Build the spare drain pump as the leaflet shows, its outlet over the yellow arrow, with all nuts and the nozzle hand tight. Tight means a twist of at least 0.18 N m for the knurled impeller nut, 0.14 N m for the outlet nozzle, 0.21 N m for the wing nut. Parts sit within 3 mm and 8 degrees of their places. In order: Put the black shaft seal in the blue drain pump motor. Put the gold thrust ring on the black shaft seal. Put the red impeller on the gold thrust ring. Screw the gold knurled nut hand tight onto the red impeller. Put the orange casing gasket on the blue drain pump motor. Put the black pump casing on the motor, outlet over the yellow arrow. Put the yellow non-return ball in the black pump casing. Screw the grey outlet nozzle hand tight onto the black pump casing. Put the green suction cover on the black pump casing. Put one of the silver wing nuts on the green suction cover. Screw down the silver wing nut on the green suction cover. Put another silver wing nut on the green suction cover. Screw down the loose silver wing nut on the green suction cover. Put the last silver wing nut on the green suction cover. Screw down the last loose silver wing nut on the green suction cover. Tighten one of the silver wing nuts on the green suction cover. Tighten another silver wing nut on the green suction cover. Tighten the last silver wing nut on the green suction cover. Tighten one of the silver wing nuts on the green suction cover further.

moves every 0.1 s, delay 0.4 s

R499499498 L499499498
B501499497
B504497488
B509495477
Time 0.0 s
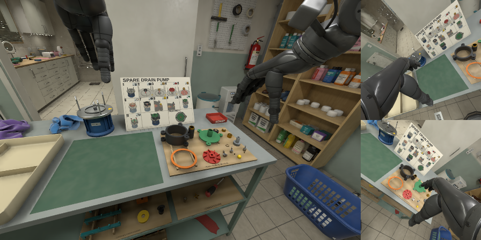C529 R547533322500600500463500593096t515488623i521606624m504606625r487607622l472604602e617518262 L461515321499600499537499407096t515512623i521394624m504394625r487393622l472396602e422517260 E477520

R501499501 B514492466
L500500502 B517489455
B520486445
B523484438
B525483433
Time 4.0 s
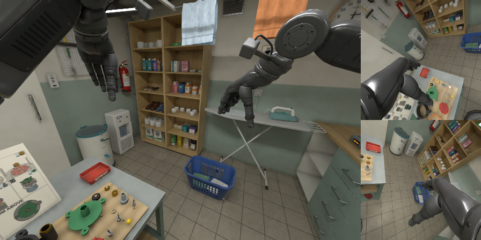C522 R540537338500600500463500593096t515488623i521606624m504606625r487607622l472604602e609515270 L453519337499600499538500407096t515512623i521394624m504394625r487393622l472396602e424526272 E477520

R499497499500500500500
hold
E506502
E525507
E554516
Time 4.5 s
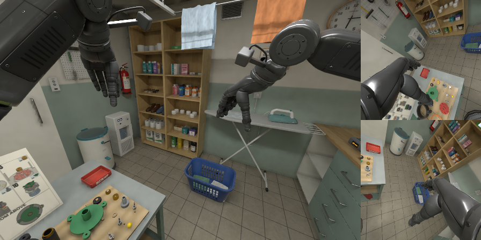C522 R540539340500600500463500593096t515488623i521606624m504606625r487607622l472604602e608515271 L453522339499600499538500407096t515512623i521394624m504394625r487393622l472396602e423527273 E477520

E588526
E617534
E637540
R499499499 E645542
E642541
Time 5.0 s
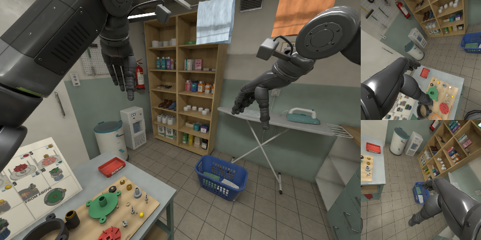C524 R555538333500600500476500597096t515488623i521606624m504606625r487607622l472604602e614513256 L469521344499600499525500403096t515512623i521394624m504394625r487393622l472396602e431526283 E485523

E628537
E603530
E569520
hold
hold
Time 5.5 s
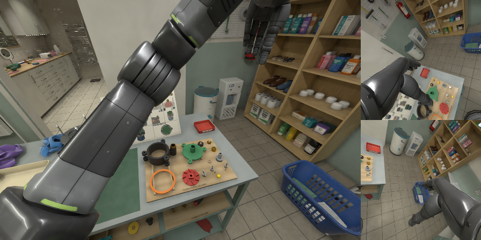C536 R615532267500600500547500588096t515488623i521606624m504606625r487607622l472604602e607508170 L559515333498600500453500412096t515512623i521394624m504394625r487393622l472396602e490520313 E527535

hold
hold
hold
hold
hold
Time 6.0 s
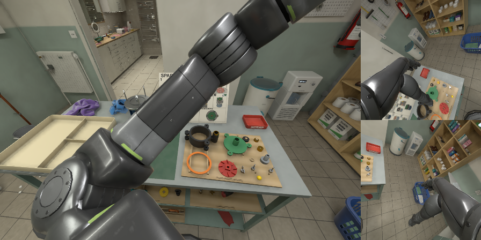C541 R623530230500600500572500570096t515488623i521606624m504606625r487607622l472604602e586505140 L590512310499600501428500430096t515512623i521394624m504394625r487393622l472396602e518517312 E545540

L498513507500496500500e497505508
L498528514500491500500e490511518
L497540520500488500500e486513523
L495545521500487500500e484511523
L496548522499486500500e482508521
L497547523499486500500e483505517
L497545523500486500500e486501512
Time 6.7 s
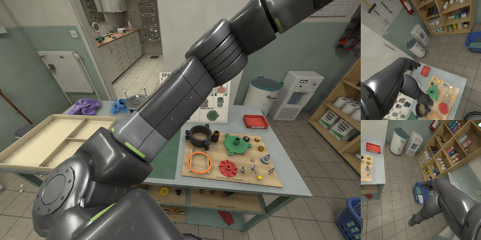C541 R623530230500600500572500569096t515488623i521606624m504606625r487607622l472604602e586505140 L590520313499600501435500424096t515512623i521394624m504394625r487393622l472396602e516520317 E545540

L498544522500486500500e488499508
L498544521500486500500e493503506
L498545521500486500500e499514507
L498547521500486500500e503520507
L497547521500486500500
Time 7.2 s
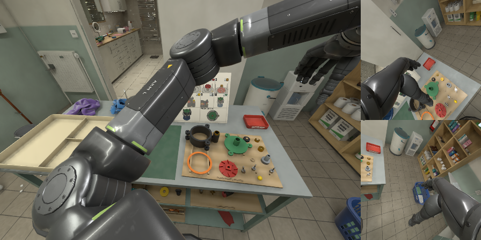C541 R623530229500600500572500569096t515488623i521606624m504606625r487607622l472604602e586505140 L589546325498600500456500410096t515512623i521394624m504394625r487393622l472396602e507524327 E545540

L497547521500486500500
L497547522500486500500
L498546521500486500500
L497544521501486500500e507522500
L497544521501486499500e507521499
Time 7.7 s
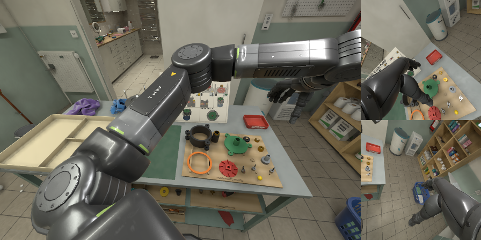C541 R623530229500600500572500569096t515488623i521606624m504606625r487607622l472604602e586505140 L588572336498600500481499402096t515512623i521394624m504394625r487393622l472396602e507531330 E545540

L497546522500486499500e508524498
L496546523500486500500
L496547523501486500500
L496545522501487499500
L495542520500488500500
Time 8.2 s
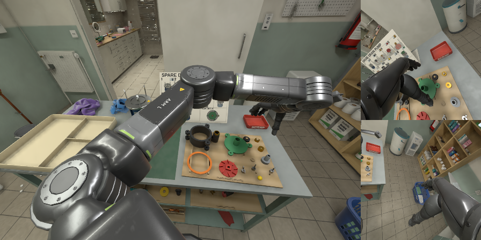C541 R623530229500600500572500569096t515488623i521606624m504606625r487607622l472604602e586506140 L588597348498600499508499400096t515512623i521394624m504394625r487393622l472396602e510544331 E545540

L495533516500490500500
L497523511501492499500
L498511505
L499502501500499500500
L499498500
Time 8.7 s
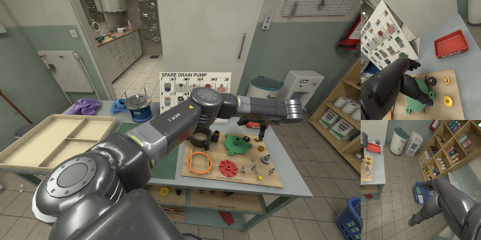C541 R623529229500600500572500569096t515488623i521606624m504606625r487607622l472604602e586505140 L586621360498600498532499405096t515512623i521394624m504394625r487393622l472396602e515559327 E545540

hold
hold
hold
hold
L498498500
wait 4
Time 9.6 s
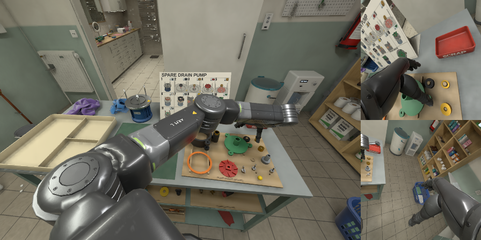C541 R623529229500600500572500569096t515488623i521606624m504606625r487607622l472604602e586505140 L586626362498600499537500407096t515512623i521394624m504394625r487393622l472396602e518563325 E545540

Li501500500r500508501l500501501
Li502500500m501500500r500538496l502520507
Lm502500500r502563471l505552498
Li502500500r502554450l507563471
Lr502527451l505542452
Lr501505473
Ll500500485
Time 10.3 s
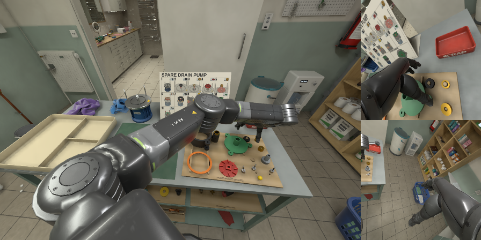C541 R623529229500600500572500569096t515488623i521606624m504606625r487607622l472604602e586505140 L586626362498600499537500407096t515512623i522395624m504394625r487418621l473408607e518563325 E545540

Lr501500498l501500498
Lt500495501i500509501m500506500r500500498l501499497
Lt500489501i500514501m500511500
Lt500489501i500514500m500512500
Lt500487500i500511500m500512500
Lt500488500i500512500m500512500
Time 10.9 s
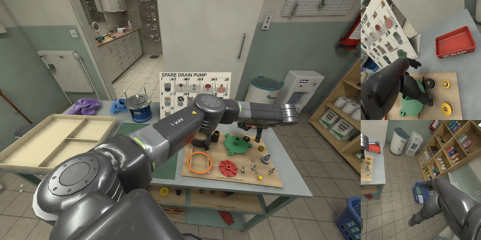C541 R623529229500600500572500569096t515488623i521606624m504606625r487607622l472604602e586505140 L586626362498600499537500407096t515512623i524395624m506394625r490460568l479462563e518563325 E545540

Lt500487500i500512500m500512500
Lt500488500i500505500m500512500
Lt500496500i500504500m500505500
Lt500497500m500504500
hold
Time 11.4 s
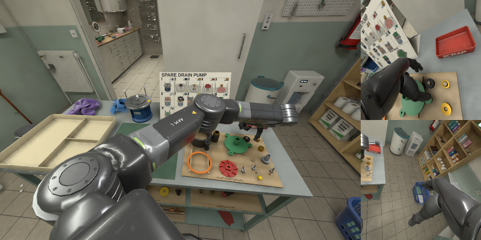C541 R623529229500600500572500569096t515488623i521606624m504606625r487607622l472604602e586505140 L586626362498600499537500407068t515495624i524414625m506411625r490460566l479461560e518563325 E545540

Lt500490499i499505499m500506499r500499498l500500498
Lt499500500i500501500m501500500r500499500l500501500
L499504500t500493499i500503499m500504499r500500499l500500499
L501513499t500503500i500498500m500498500r500500501l500500501
L501518498
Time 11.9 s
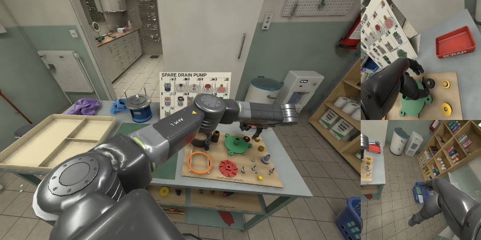C541 R623529229500600500572500569096t515488623i521606624m504606625r487607622l472604602e586505140 L586626362498600499537500407048t515485624i524423625m506422625r490460566l479461560e518563325 E545540

L500517498i500497501
L499513499
L498509499
L498505500
hold
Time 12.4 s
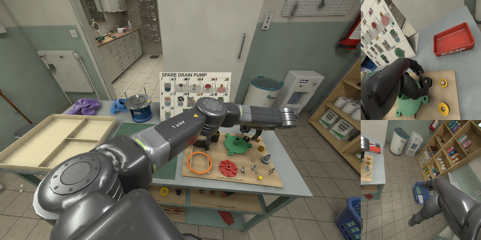C541 R623529229500600500572500569096t515488623i521606624m504606625r487607622l472604602e586505140 L586632361498600499537499407044t515483624i523424625m506423625r490460566l479461559e519567323 E545540

hold
hold
Lt500494501i500506500m500505501
L499499501t500489501i500512500m500510501
Lt500488500i500512500m500512500
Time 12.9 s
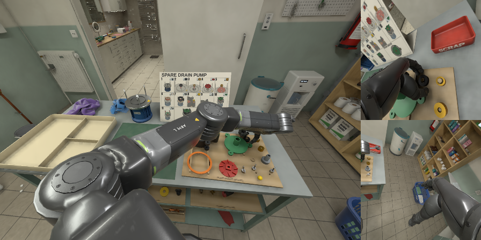C541 R623529229500600500572500569096t515488623i521606624m504606625r487607622l472604602e586505140 L586635361498600499537500407046t515483624i524423626m506423625r490460566l478461560e519569322 E545540

Lt500496499i500503499m500502499
Lt501490497i499504498m500504498r500500498l500500498
Lt502482495i499508498m500506497r500500497l501500497
Lt502480495i499510498m500509497
Lr500500497l501499497
Li499511497m500510497r500500497
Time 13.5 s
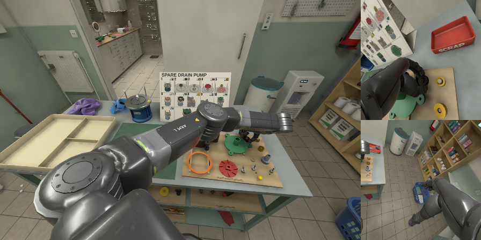C541 R623529229500600500572500569096t515488623i521606624m504606625r487607622l472604602e586505140 L586635361498600499537500407030t515476625i524432625m506431625r490460566l478461560e520569322 E545540

Ll500500498
Lr500500497l500500498
hold
L499496500r500499497l500499498
L497482500
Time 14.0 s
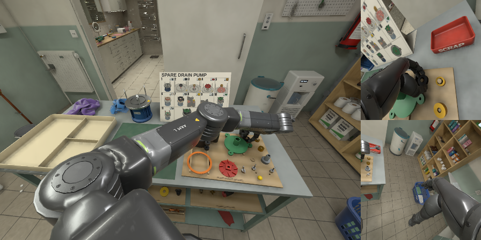C541 R623529229500600500572500569096t515488623i521606624m504606625r487607622l472604602e586505140 L586635361498600499537500407026t515473624i524433625m506432625r490460561l479460555e520569322 E545540

L493468501
L476468507500502500500t502481494r500499498l500499498
L459475514500503500500e454480537
L449481518500503500500e447482536
L446482519499504500500r499498499e445485531
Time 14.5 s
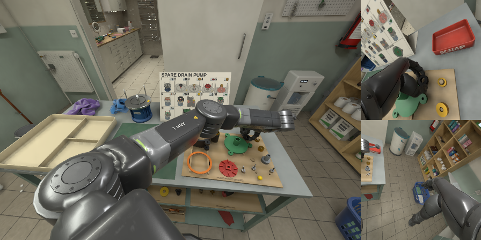C541 R623529229500600500572500569096t515488623i521606624m504606625r487607622l472604602e585505140 L585629362499600499536500407026t515474624i524433625m507432625r490459557l478459552e517565325 E545540

L447484519499504500500e445488525
L448484520500504500500e446489519
L448484519500504501500e446490514
L449482520499503500500e446489510
L448484519499503500500
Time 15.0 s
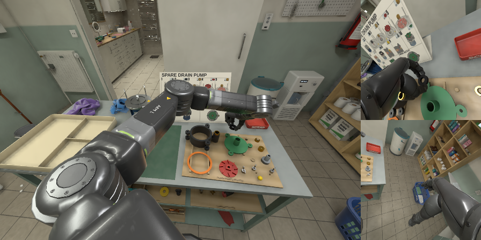C541 R623529229500600500572500569096t515488623i521606624m504606625r487607622l472604602e586505140 L564619369499600499531500405026t515474624i524433625m507432625r490457556l478458551e496558340 E545540

L449484518500504500500
L448483518500504501500
L448484518500504501500
L449484520500503500500
L449483521500503500500
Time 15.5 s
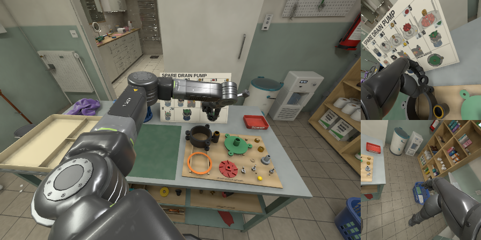C541 R624530229500600500572500569096t515488623i521606624m504606625r487607622l472604602e586506140 L534610381499600500524500403026t515474624i524433625m507432625r490457555l478458551e461553348 E545540

L448482521499504500500e454495487
L450482520500504500500
L450483518500503500500
L450484517500503501500
L448485517500504501500
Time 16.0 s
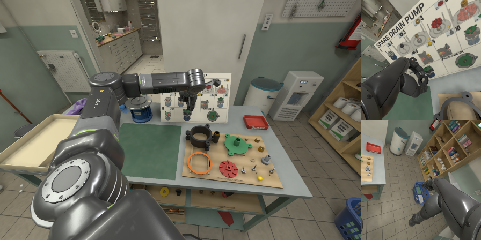C541 R624530229500600500572500569096t515488623i521606624m504606625r487607622l472604602e587506140 L509602391499600500518500402026t515474624i524433625m507432625r490457555l478458551e440552345 E545540

L448485517500504500500
L448484517500503500500
L450485517501503500500
L450486518500504500500
L449485519500504500500
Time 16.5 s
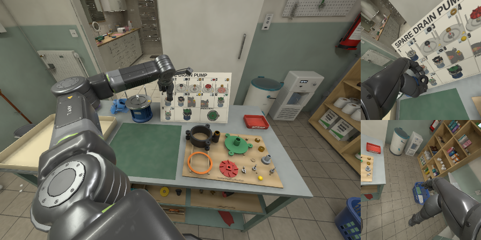C541 R623529229500600500572500569096t515488623i521606624m504606625r487607622l472604602e587505140 L482593401498600499510499401026t515474624i524433625m507432625r490457555l478458551e419552336 E545540

L450485519500504500500
L452485518501503501500
L453485518501503501500
L458489517500503500500
L473501511500502500500
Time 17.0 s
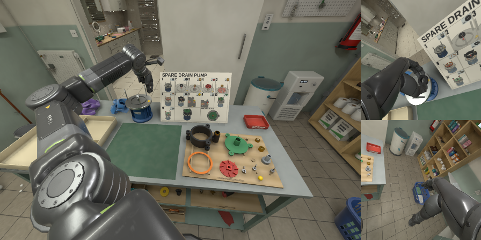C541 R623529229500600500572500569096t515488623i521606624m504606625r487607622l472604602e587505140 L454586411499600499504499400026t515474624i524433625m507432625r490457555l478458551e408554327 E545540

L489511504
L498510500
hold
hold
hold
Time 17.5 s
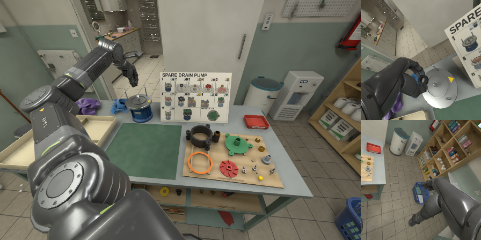C541 R624529229500600500572500569096t515488623i521606624m504606625r487607622l472604602e587505140 L434583419499600499499499400026t515473624i524433625m507432625r490457555l478458551e406554325 E545540

hold
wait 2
L503499500
L504499500
Lt503481494i498510497m499509497
hold
